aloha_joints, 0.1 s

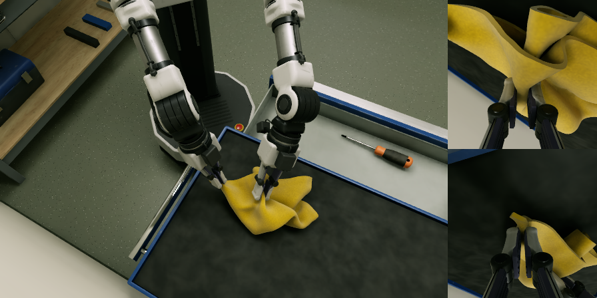R joints 119 -13 59 22 -40 -34, 762 -76 1028, 32 21 -92, -53 85 1, 4. L joints 107 -13 39 38 -41 -15, 822 11 1027, 42 -45 -79, 18 89 -42, 9. Torso joints 700. Camera 1087 -117 1766, -47 9 -88, 28 96 -5
[1.874, -0.220, 0.681, 0.669, -0.713, -0.263, 0.10, 2.083, -0.228, 1.031, 0.386, -0.701, -0.592, 0.04, 0.700]

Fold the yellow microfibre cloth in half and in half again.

[1.845, -0.247, 0.678, 0.739, -0.687, -0.283, 0.06, 2.090, -0.191, 1.105, 0.401, -0.646, -0.656, 0.00, 0.700]
